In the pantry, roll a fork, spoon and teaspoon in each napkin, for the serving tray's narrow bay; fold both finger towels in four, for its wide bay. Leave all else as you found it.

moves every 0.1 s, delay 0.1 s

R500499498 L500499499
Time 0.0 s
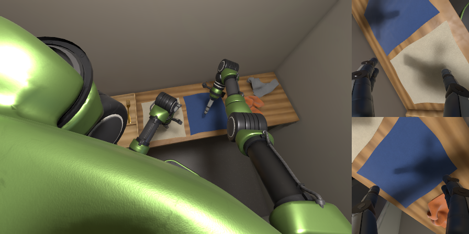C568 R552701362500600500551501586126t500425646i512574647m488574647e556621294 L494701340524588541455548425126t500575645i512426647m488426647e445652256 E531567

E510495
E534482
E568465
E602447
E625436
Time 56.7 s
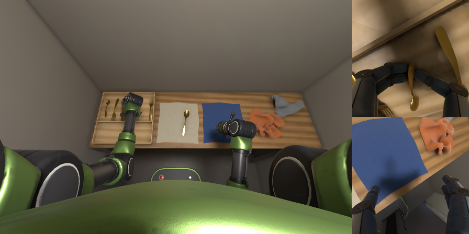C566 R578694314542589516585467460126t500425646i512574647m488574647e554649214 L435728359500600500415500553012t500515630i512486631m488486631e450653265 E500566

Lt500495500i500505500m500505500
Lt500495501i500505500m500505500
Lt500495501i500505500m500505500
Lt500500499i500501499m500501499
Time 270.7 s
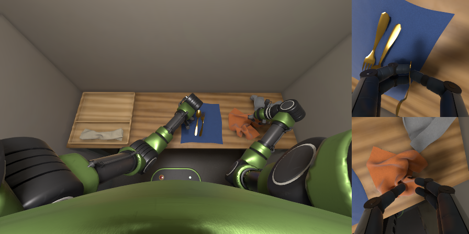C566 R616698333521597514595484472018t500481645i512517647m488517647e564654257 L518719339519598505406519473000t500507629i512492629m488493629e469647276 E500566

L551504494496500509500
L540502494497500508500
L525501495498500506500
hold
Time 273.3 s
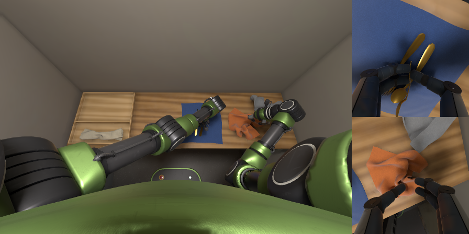C566 R616698333521597514595484472018t500481645i512517647m488517647e564654256 L538725337505600498403505475000t500507629i512492630m488494629e495628291 E500566

hold
L498498498500500500500
hold
L497498498
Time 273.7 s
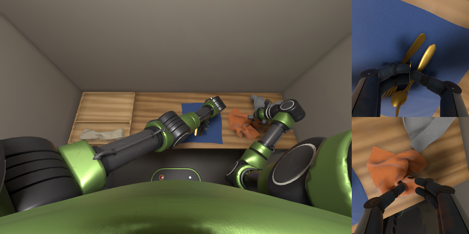C566 R616698333521597514595484472018t500481645i512517647m488517647e564654257 L538726337505600497403504477000t500507628i512492630m488494628e497624294 E500566

hold
hold
L499499499
Lt500496498m500504497
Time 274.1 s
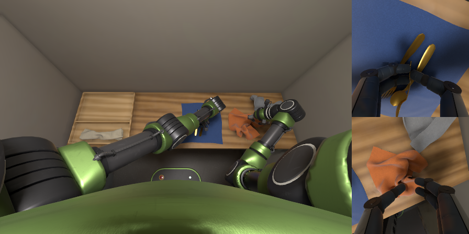C566 R616698333521597514595484472018t500481645i512517647m488517647e564654256 L538726336505600497403505477000t500507629i512492630m488494628e496626292 E500566

Lt500499499i500501499m500501499
Lt500501500i500499500m500499500
Lt500502500i500498500m500498500
Lt500504500i500496500m500497500
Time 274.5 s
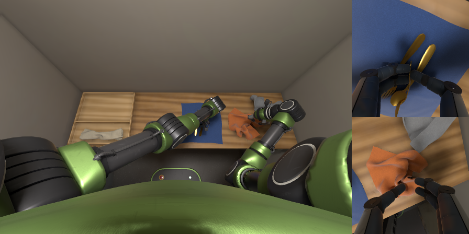C566 R616698333521597514595484472018t500481645i512517647m488517647e563654256 L538726337505600497403505477000t500508629i512492630m488493629e496626292 E500566

Lt500505500i500495500m500496500
Lt500510500i500493500m500492500
Lt500510500m500493501
Lt500507501
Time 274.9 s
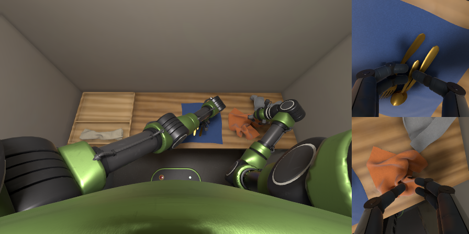C566 R616698333521597514595484472018t500481645i512517647m488517647e564654256 L538726337505600497403505477009t500513629i512487630m488488629e496626292 E500566

Lm500498501
Lt500500501i500499501m500499501
hold
L499498499t500500501
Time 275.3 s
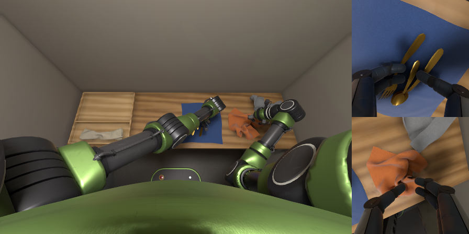C566 R616698333521597514595484472018t500481645i512517647m488517647e564654256 L538726337505600497403505477019t500519629i512483630m488484630e496626292 E500566

Lt500500501
hold
hold
Rt500496500i500505500m500505500 L498492499502500497500
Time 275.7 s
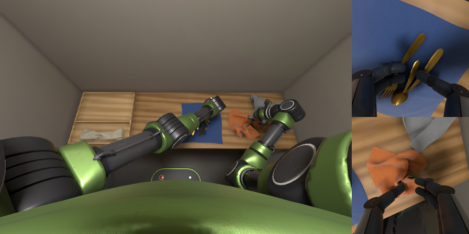C566 R616698333521597514595484472018t500481645i512517647m488517647e564654256 L538726337505600497403504477019t500519630i512483631m488483630e496626292 E500566

Rt500487500i500513500m500513500 L497484499504499495500
Rt500479500i500521500m500521500 L490478500508496491500t500499500
Rt500476500i500524500m500524500 L481475502510492488500
Rm500518500 L470478503512488486500
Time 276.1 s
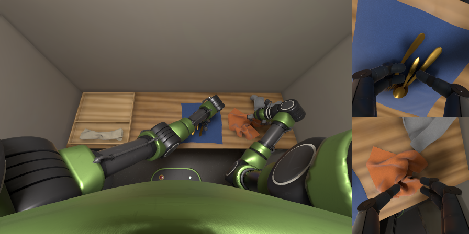C566 R616698333520597514595484472047t500467645i512531647m488531647e563654256 L537722337511599502404511475018t500518630i512483631m488483630e489634287 E500566

L463481505512484486500
L459483505512482486500
L458484506511481486500
L460486505510481488500
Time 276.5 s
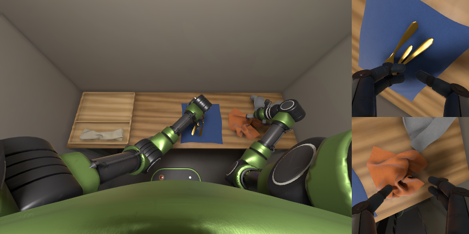C566 R616698333521597514595484472074t500454645i512545647m488545647e564654257 L527716339524596517412529462018t500518630i512483631m488483630e472646275 E500566

L463489503509479489500
L467492499507478491500
L470495496505476492500
L473497494503476493500
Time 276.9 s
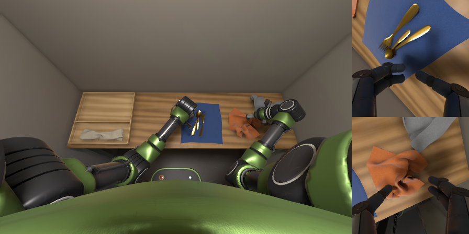C566 R616698333521597514595484472074t500454645i512545647m488545647e564654257 L516712341529590532426543447018t500518630i512483631m488483630e460652265 E500566

L474498494502476494500
L474499494502476494500
L474499495502475494500
L474498494502475494500
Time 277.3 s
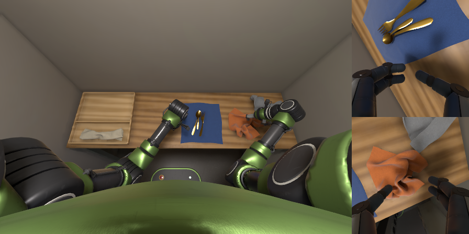C566 R616698333521597514595484472074t500454645i512545647m488545647e564654257 L508712340526587542446549432018t500518630i512483631m488483630e453653258 E500566

L474497493501475494500
R495499500 L474497493501476493500
R490500501499499501500 L475497493501476493500
R482500503499498502500 L479498493500476493500
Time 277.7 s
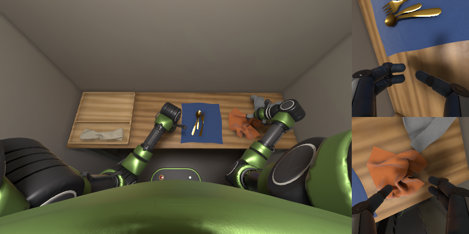C566 R616698333521597514595484472074t500454645i512545647m488545647e564654257 L500711338519585549469553421018t500518630i512483631m488483630e449654252 E500566

R474500504498497503500 L486498492497476493500
R469500505498496503500 L492498492495476493500
R465500506498496504500 L495499490493477493500
R464500507498496504500 L497499490492477492500
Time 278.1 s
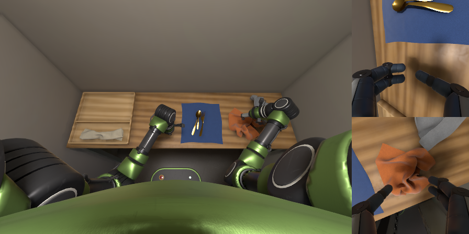C566 R608698335517598512596486475074t500454645i512545647m488545647e563654256 L495710336512585551495552414018t500518630i512483631m488483630e446654248 E500566

R464500507498496504500 L497499490492478492500
R464500506497496504500 L497499490492478492500
R465501505497496504500 L497499490492478492500
R465503505497497504500 L497499490492477492500
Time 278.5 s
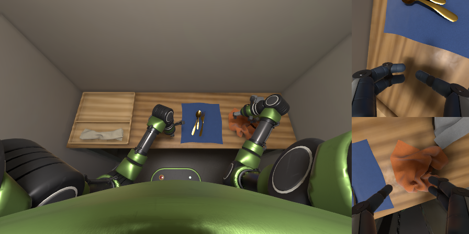C566 R597698337513599510597489480074t500454645i512545647m488545647e561654256 L494710333508589546520543412018t500518630i512483631m488483630e445654247 E500566

R465504505498497503500 L498499490492477491500
R464505506498497503500 L498499490492477491500
R465506506498496503500 L498499490492477492500
R465507507498496503500 L498499490492478492500
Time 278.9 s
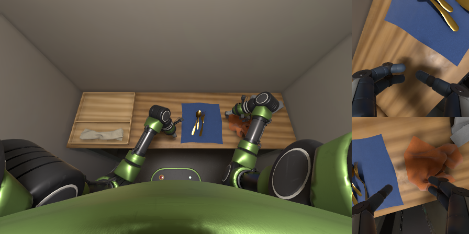C566 R586700339509599508598492483074t500454645i512545647m488545647e560654255 L494710330505592539545533417018t500518630i512483631m488483630e444654245 E500566

R466508507498496503500 L498499490492478492500
R466508507 L498500490492477492500
R466508506498497502500 L500501489492477494500
R465508506498497503500 L502502489491477495500
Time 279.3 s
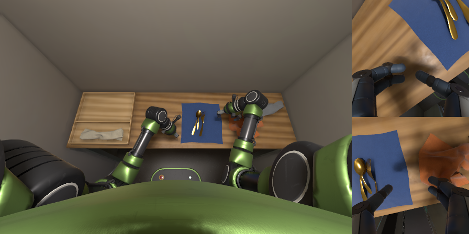C566 R575703341507600506599494487074t500454645i512545647m488545647e559654256 L493710327504595532567521429018t500518630i512483631m488483630e444654243 E500566

R465508506498496503500 L504501490491477496500
R465508506498496503500 L505501490491477497500
R466508506 L505502490491477498500
R466508505498497503500 L505502490491476498500
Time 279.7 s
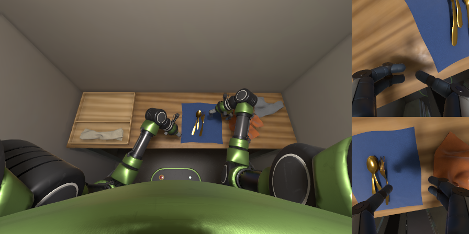C566 R565705344504600503600496491074t500454645i512545647m488545647e559654257 L494711324501597523584512446018t500518630i512483631m488483630e443654242 E500566

R466509504498497503500 L505502490491476497500
R466509505498497503500 L505502490491476497500
R466510505499497502500 L505502490491477497500
R467511505499497502500 L505502490491477498500
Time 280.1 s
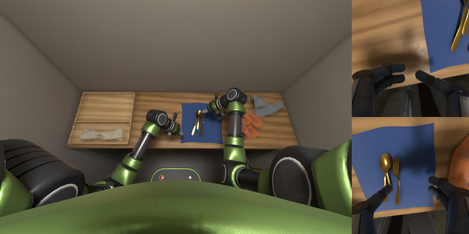C566 R554708345501600501600499494074t500454645i512545647m488545647e558654258 L496712321499599513595505469018t500518630i512483631m488483630e442654241 E500566

R468513504 L505502490491477498500
R472514502 L504502491492479498500
R478513500 L503502492493483498500
R485510499 L502501494495488498500
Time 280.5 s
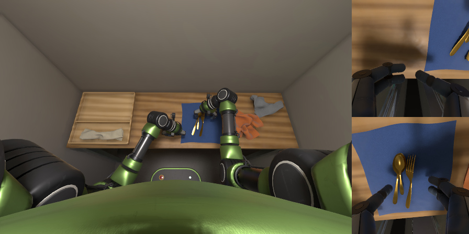C566 R544712347500600500600500497074t500454645i512545647m488545647e557654260 L498713318499600503600501492018t500518630i512483631m488483630e442654240 E500566

hold
hold
hold
hold
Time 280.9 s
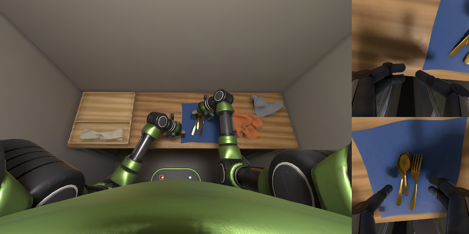C566 R542715347500600500600500497074t500454645i512545647m488545647e557654260 L498713317500600500600500500018t500518630i512483631m488483630e442654239 E500566

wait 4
Lt500501500m500499501
Lt500510508i500492507m500492507
Lt500529517i500472517m500472517
Lt500543516i500456516m500456516
Lt500544508i500453508m500452508
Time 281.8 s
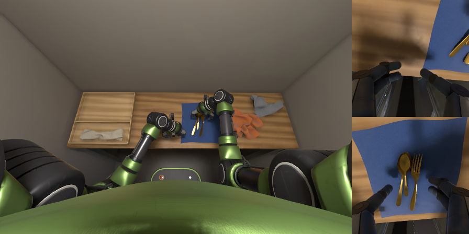C566 R542715347500600500600500497074t500454645i512545647m488545647e557654260 L498713317500600500600500500051t500535642i512467643m488467643e442654239 E500566

hold
Lt500516498i500484498
Lt500507499
Lt500504499
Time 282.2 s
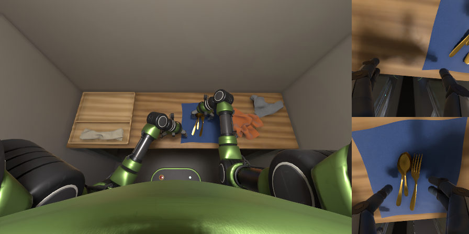C566 R542715347500600500600500497074t500454645i512545647m488545647e557654260 L498713317500600500600500500126t500572646i512427647m488427647e442654239 E500566

R501500499 L500500499t500494500i500505500m500506500
R501503498 L500501499t500489500i500512500m500512500
R501507498500501500500 L501502499t500489500m500511500
R500512498 L502503499t500490499i500510499m500510499
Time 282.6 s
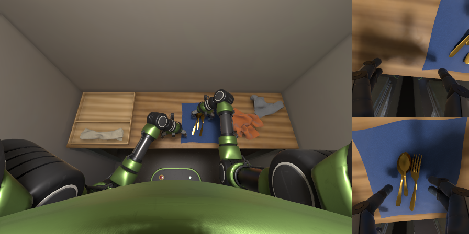C566 R542715347500600500600500497074t500454645i512545647m488545647e557654260 L498713317500600500600500500114t500566646i512435647m488436647e442654239 E500566

R500515498500502500500 L503504499t500490499i500510499m500511499
R500517498500502500500 L503505499t500489500i500511500m500511500
R500517498500502500500 L502504499t500488500i500512500m500512500
R500515498500502500500 L502503499t500488500i500512500m500513500
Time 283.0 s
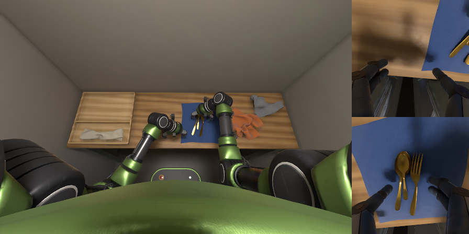C566 R542720346500600500600500495074t500454645i512545647m488545647e557654260 L499714317500600500600500500089t500554646i512447647m488448646e442654240 E500566

R500512498 L501502499t500489500i500512500m500512500
Lt500488500i500512500m500512500
L500501499t500488500i500512500m500512500
R500501499 Lt500488500i500512500m500512500
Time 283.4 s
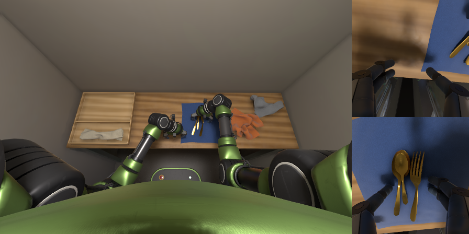C566 R542724346500600500600500493074t500454645i512545647m488545647e557654260 L499715317500600500600500500061t500540646i512461647m488462647e442654240 E500566

Lt500488500i500512500m500512500
Lt500488500i500512500m500512500
Lt500487500i500512500m500512500
Lt500497499i500502499m500502499
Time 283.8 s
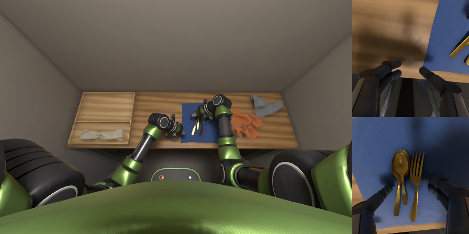C566 R542724346500600500600500493074t500454645i512545647m488545647e557654260 L499715317500600500600500500033t500526646i512475647m488476647e442654240 E500566

Rt500505500i500496500m500496500 Lt500497500i500503500m500502500
R498499499t500512500i500488500m500488500 Lt500498500i500502500m500501500
R496499500500499500500t500512500i500488500 Lt500493498i500505499m500505499
R494500500500498500500t500512500i500488500m500488500 Lt500499500i500501500m500501500
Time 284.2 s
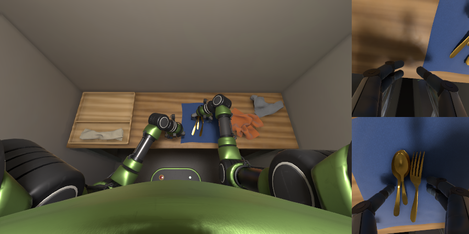C566 R542724346500600500600500493061t500461645i512539647m488539647e557654260 L499715317500600500600500500024t500521646i512479647m488480646e442654240 E500566

R492500500500497500500t500502500i500498500m500498500 Lt500497499i500503499m500502499
R491500500500497500500t500506499i500496499m500496499 Lt500500501i500502501m500501501
R490499500500497500500t500501500i500499500m500499500 Lt500499500i500501500m500501500
R490499500500497500500t500504499i500496499m500496499 Lt500496498i500503499m500504499
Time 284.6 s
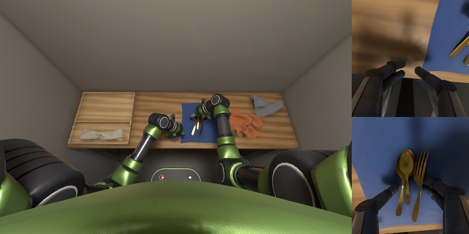C566 R539724346500600500600500496046t500468645i512532646m488532647e556653261 L499715317500600500600500500018t500518645i512482646m488482646e442654240 E500566

R490499500500497500500t500502500i500497500m500497500 Lt500501500i500501500m500501500
R491500500501497500500i500499500m500498500 Lt500501501
R493500500t500505500i500497500m500496500
Ri500497500
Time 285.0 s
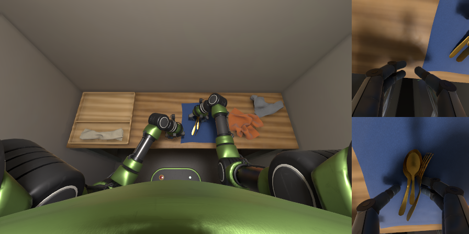C566 R537724347500600500600500499041t500471645i512529646m488529646e556653262 L499715317500600500600500500017t500518645i512483646m488483646e442654240 E500566

Rt500505499i500496499m500496499
R499499499t500497500i500500501m500501500
Rt500496501
Ri500501501m500502501
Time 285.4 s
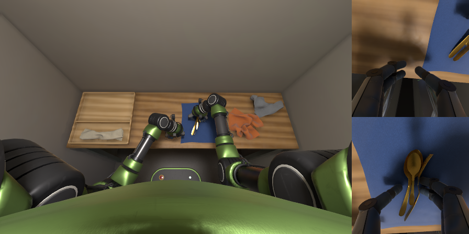C566 R536724347500600500600500500036t500474644i512527646m488527646e556653262 L499715317500600500600500500018t500518646i512483647m488483646e442654240 E500566

hold
hold
R498499500500497500500
R496499500500495500500
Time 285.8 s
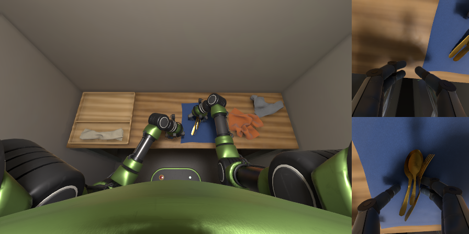C566 R536724347500600500600500500040t500471646i512528647m488528647e556653262 L499715317500600500600500500018t500518646i512483647m488483646e442654240 E500566

R493499501500491500500
R491499501500488500500
R489499501500486500500
R489498501500486500500
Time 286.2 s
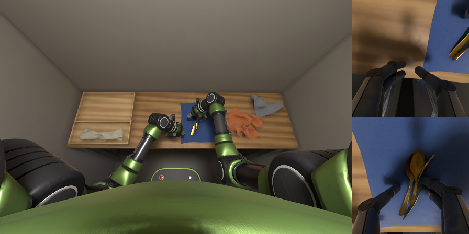C566 R534724347500600500600500510040t500471646i512528647m488528647e556653264 L499715317500600500600500500018t500518646i512483647m488483646e442654240 E500566

R489497501500488500500i500499499
R491495502500490500500
R492493501500493500500
R493492501500494500500
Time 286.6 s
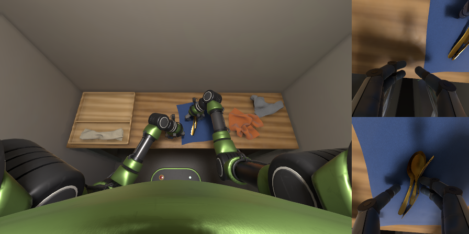C566 R531723348500600500597500523040t500471646i512528646m488528647e555652267 L499715316500600500600500500018t500518646i512483647m488483646e442654240 E500566

R493493501
R495494501500496500500
Ri500500501
hold
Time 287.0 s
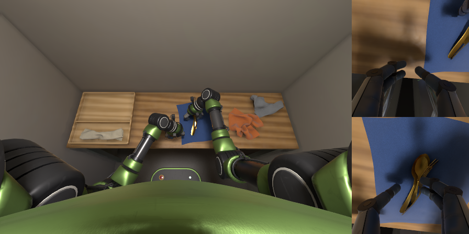C566 R529721349500600500596500527040t500471646i512528646m488528647e554652268 L499715316500600500600500500018t500518646i512483647m488483646e442654240 E500566

hold
hold
R499493500500501500500t500502500i500497500m500498500 L503500499
R497488501500503500500t500510500i500489500m500489500 L506500498500499500500
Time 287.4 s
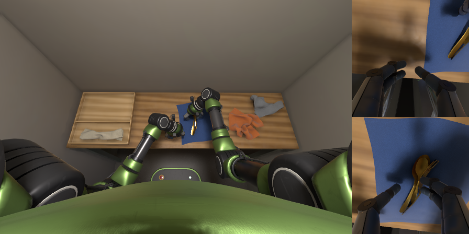C566 R529721349500600500596500528040t500471646i512528647m488528647e554652268 L499715316500600500600500500018t500518646i512483647m488483646e442654240 E500566

R491483507500505500500t500503499i500497499m500497499 L512501498500497500500
R485483514500506500500t500506499i500495499m500495499 L516501498500496500500
R478488521500507500500t500506498i500495498m500495498 L519502497500495500500
R473494524500507501500t500502500i500497500m500497500 L520502497500495500500
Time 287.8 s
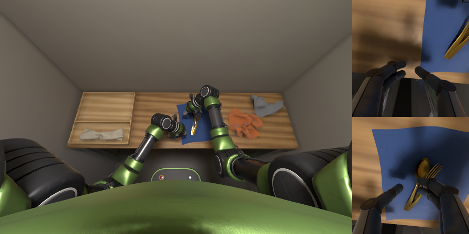C566 R526716351500600500597500523028t500477645i512522646m488522646e554652270 L503716316500600500600500503018t500518646i512483647m488483646e442654241 E500566

R471498526500507501500t500503501i500496501m500496501 L521503497501496500500
R471500526500507501500t500498501i500501501m500502501 L521504497501496500500
R473504526500506500500t500503499i500498499m500498499 L520505496501496500500
R475508525500505500500t500502500i500498500m500498500 L519506496500496500500
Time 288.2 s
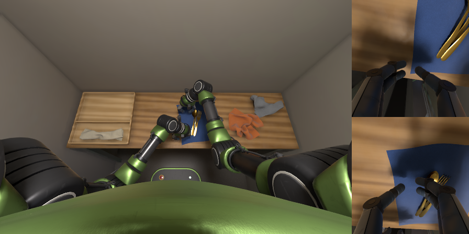C566 R517716359500600500599501516022t500480645i512519647m488519647e551649277 L510717315500600500600500508018t500518646i512483647m488483646e443654243 E500566

R479511521t500503499i500497499m500497499 L516507496
R484511515501502500500t500504499i500496499m500496499 L512507497500498499500
R490507509i500496499 L508504498
Rt500499501i500500501m500501501
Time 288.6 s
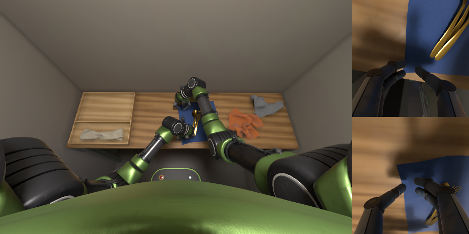C566 R511719366500600499599500512015t500484644i512515646m488516645e547646286 L515719315500600500599500511018t500518646i512483647m488483646e444654245 E500566

Rt500501500i500499500m500499500
Rt500498501i500503501m500502501 L500500499500500500500
Rt500498501m500501501 L500500499
R500500499t500498501
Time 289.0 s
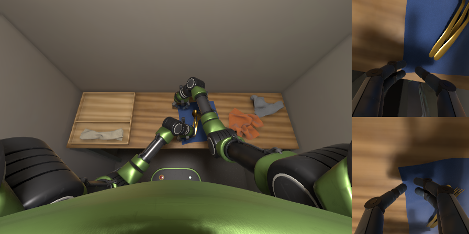C566 R510720367500600500599500512015t500484645i512515646m488516646e547645287 L515720314500600500599500511018t500518646i512483647m488483646e444654245 E500566

R500503499 L500503499
R500508498 L500508499
R501512498 L500513499
R501515498 L500516499
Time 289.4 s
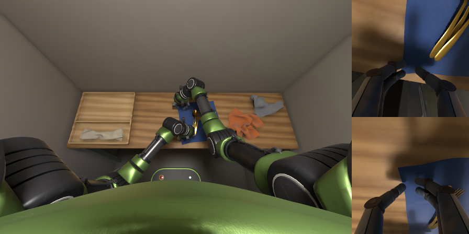C566 R510721367500600500599500512018t500482645i512517647m488517647e547645287 L515721314500600500599500511018t500518646i512483647m488483646e444654245 E500566

R501513499 L500514499
L500509499
hold
L500501499
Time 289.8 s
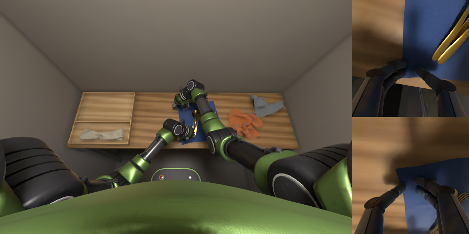C566 R510725367500600500599500512018t500482645i512517647m488517647e547645288 L515725314500600500599500511018t500518646i512483647m488483646e445654246 E500566

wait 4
L501501499
hold
Rm500499499
Lt500501500
hold
hold
R500500499m500501500
R500501499m500501501 L500501499t500501500i500499500
R500502499
R500503499 L500502499
Rt500499501 Lt500501501
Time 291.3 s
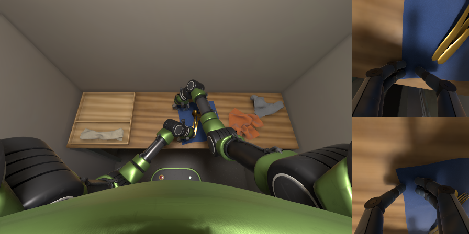C566 R510725367500600500599500512018t500482645i512517647m488517646e547645288 L515726315500600500599500511018t500518645i512483646m488483646e445654246 E500566

R500502499
Lm500499501
Lt500502501i500500501
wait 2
Rt500505500i500495500m500495500 Lt500495500i500505500m500505500
Li500506500
